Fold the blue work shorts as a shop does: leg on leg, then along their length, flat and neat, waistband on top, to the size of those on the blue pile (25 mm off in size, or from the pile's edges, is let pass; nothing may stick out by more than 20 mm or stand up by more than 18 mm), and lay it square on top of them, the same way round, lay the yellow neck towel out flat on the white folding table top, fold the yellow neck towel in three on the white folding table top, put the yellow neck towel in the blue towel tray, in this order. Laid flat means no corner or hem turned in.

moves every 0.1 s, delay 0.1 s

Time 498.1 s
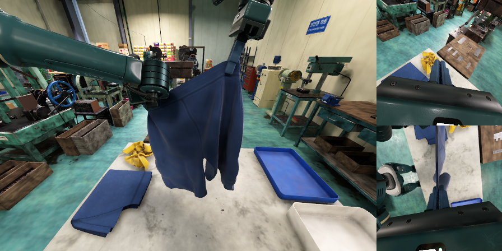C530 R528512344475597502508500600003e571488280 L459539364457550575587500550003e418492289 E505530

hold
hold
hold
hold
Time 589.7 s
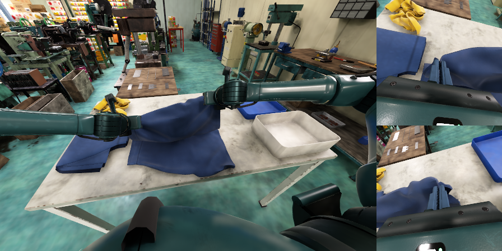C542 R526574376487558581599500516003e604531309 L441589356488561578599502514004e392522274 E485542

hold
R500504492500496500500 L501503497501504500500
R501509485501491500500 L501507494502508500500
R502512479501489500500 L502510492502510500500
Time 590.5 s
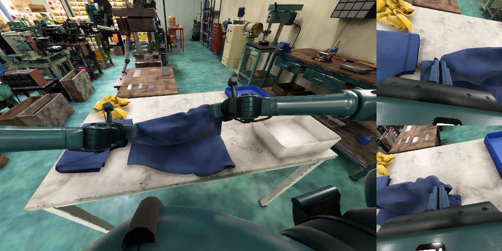C542 R527581364472557577594499535003e612535302 L443594351503559581600501496004e386528269 E485542

R502516476501490501500 L501511491502510500500e485523483
R502515477501490500500 L502512492502510500500
R502517479500490500500 L502512492502510499500
R503517483500491500500 L503512492502509499500e489531481
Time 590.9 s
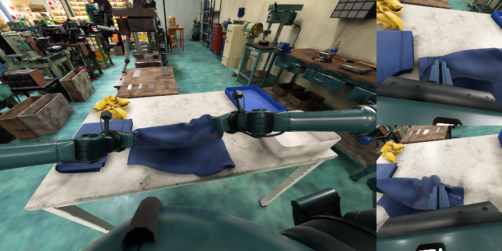C542 R528587355460556573588499548003e619539294 L444599348514556581598501482004e380537263 E485542

R502519485500493500500 L502512492501506499500e489540478
R501514489501495501500e505508491 L499510494501504500500e493531482
R500510492e504512492 L499505497501503500500e497516490
R502509495500498500500e504516491 L501505497e498512493
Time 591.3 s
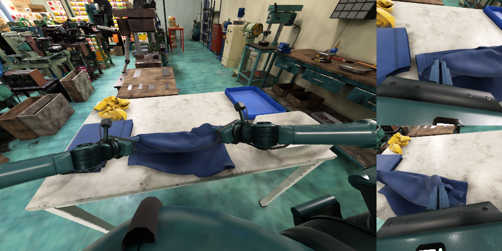C542 R528594349453555569583500556003e622542289 L444604345522555581596501473004e376550256 E485542

R501507496500498500500e503516491 L501504497500502500500
R501507495500498500500e504516490 L501505497500502500500e499510493
R501507495500498500500e503517489 L500505497501502500500
R501508495500498500500e503516489 L501505497501502500500e499512493
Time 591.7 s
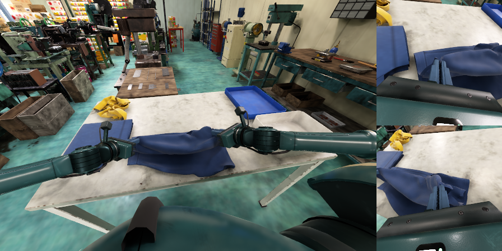C542 R528597347452555568581499558003e623549285 L444606344524555580596501471004e376554253 E485542

R501509495501498501500e503517489 L501505497501502500500
R501508495501498501500e502516489 L501505497500502500500e499510494
R501508495500498500500e502515488 L500504497500502500500
R501510494500497500500e501516486 L500507496500503500500e500510492
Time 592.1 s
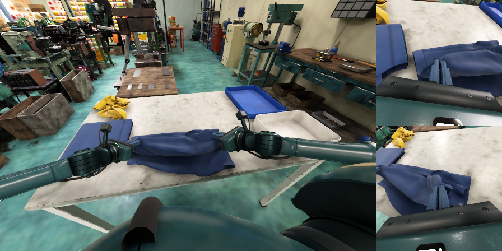C542 R529600345449554567580500560003e625555281 L445607342526554580595501468004e375558250 E485542

R501514492501496500500e502519483 L501510496501504499500
R502517491501496501500e502518481 L501512495501505499500e500514489
R502516491501495501500e502513483 L501510495501505500500
R502512493501496500500 L501508495501505500500
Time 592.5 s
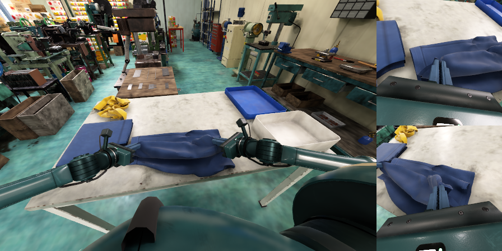C542 R530606342445553565576500565003e625562274 L445612340531553579593501463004e375562247 E485542

R501507496500498500500 L501504497
hold
hold
hold
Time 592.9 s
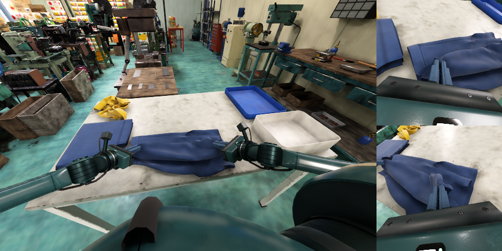C542 R530609340443553563574500567003e626563271 L445613339534553578591501460004e375563245 E485542

R499493506500501499500e498505501 L499496504499498500500e502504501
R499485512499503499500 L498491508498496501500
R497480516498504499500e494509509 L498487511498496501500
R497478518498504499500 L498485513499496501500e503497510
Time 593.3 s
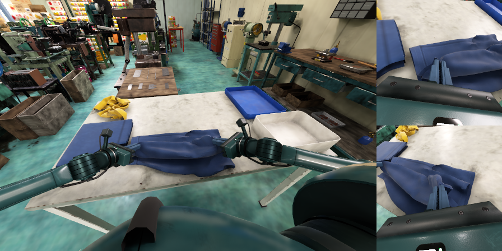C542 R530605344446554564576499565003e625565272 L445611341531554578593501463004e375564246 E485542

R496476519499504499500 L498485513498496501500
R497475519499505499500 L497485514498495501500
R497475520499505499500 L498484514498495501500
R497477521499504499500 L498485514498496500500
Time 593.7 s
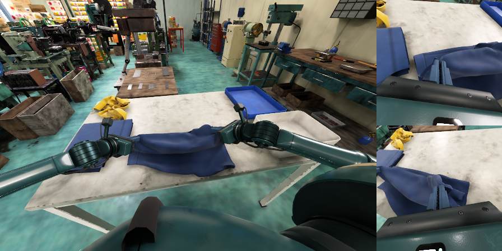C542 R528595351451556566580500560003e622568278 L444605347525556579595501469004e376562250 E485542

R497479522499504499500 L497486515499496500500
R497482523498505499500 L496487516499496501500
R497485524499504499500 L497489517499496501500
R496487526499503499500 L497490519499497500500
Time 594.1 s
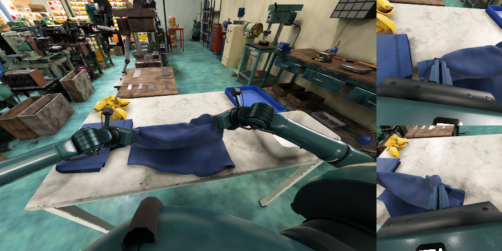C542 R527587361456559568584500555003e615573286 L443599353521558579597501474004e378560256 E485542

R495488528e484499522 L497492521499497500500
R495488530500502500500 L497492522
R495489533500503500500 L496492523499498501500e508492516
R494490533499503499500 L494492524499497500500
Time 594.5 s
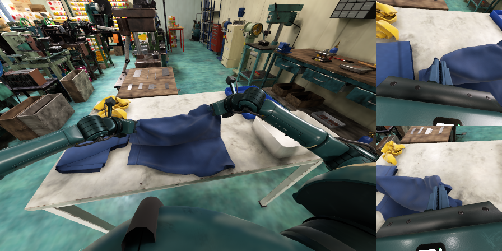C542 R525582373458560569585500552003e608574295 L441596362518560578597501477004e381558262 E485542

R494490534499503499500 L495493524500497500500
R494490534500503500500 L495492523500497500500
R495492532500503500500 L496493522
R496492529 L496494521499497500500
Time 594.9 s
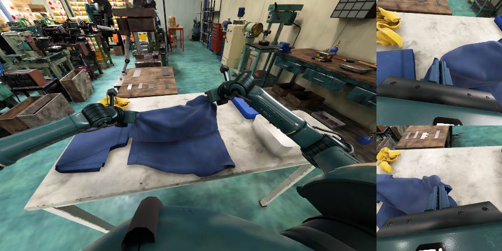C542 R522578387462561569587500549003e598574305 L439592372515560578598501481004e385555268 E485542

R497492525500502500500 L497495520499497500500e511493513
R497493521500503500500 L497495517
R498495513 L499497510500499501500
hold
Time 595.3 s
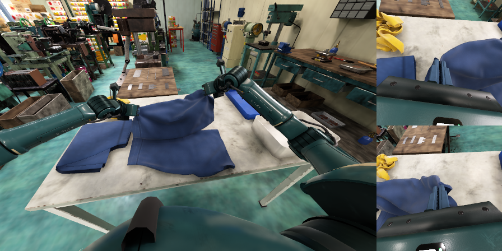C542 R521576396464561570589500546003e591573311 L438591379512561578599501484004e389553273 E485542

L500499500500499500500
R500499500500500500500
L499500500
hold
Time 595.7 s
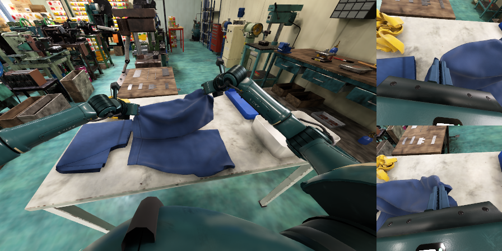C542 R520575397464561570589500546003e590573311 L438591380512561578599501485004e390553274 E485542

hold
hold
hold
hold
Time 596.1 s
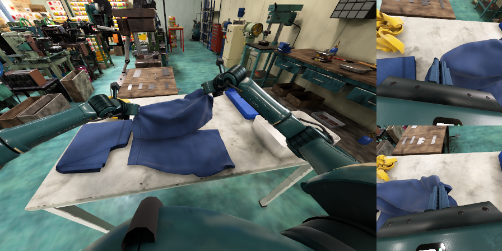C542 R520575397464561570589500546003e589573311 L438591380512561578599501485004e390553274 E485542

hold
hold
hold
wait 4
R499504508499501499500 L499504507500498500500
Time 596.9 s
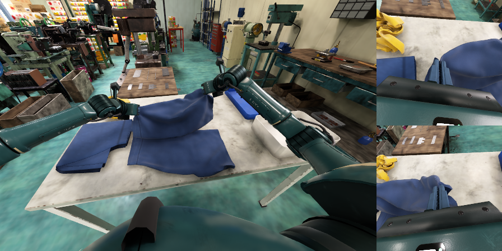C542 R520575397464561570589500546003e589573311 L438591380512561578599501485004e390553274 E485542

R498508517499503499500 L497508515499497500500
R498511522499504499500 L497511519499497500500
R499512521499504500500 L496511518499496500500
R498510520499504500500 L497511517499496501500
